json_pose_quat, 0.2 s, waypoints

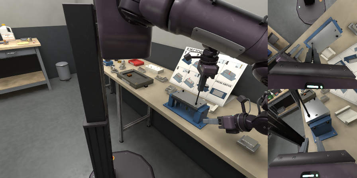R 407 -166 68, -40 72 -57, 92 28 -28, 26. L 388 -79 196, 0 0 -100, 34 94 0, 5. Base. Camera -7 -592 510, 13 86 -49, 99 -15 1
{"right": {"position": [0.407, -0.166, 0.068], "rotation": [0.434, -0.577, -0.672, -0.164], "gripper": 0.026}, "left": {"position": [0.388, -0.079, 0.196], "rotation": [0.000, -0.174, -0.985, 0.000], "gripper": 0.005}, "base": [0.000, 0.000, 0.000]}

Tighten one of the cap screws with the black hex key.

{"left": {"position": [0.388, -0.080, 0.195], "rotation": [0.001, -0.208, -0.978, 0.000], "gripper": 0.004}}
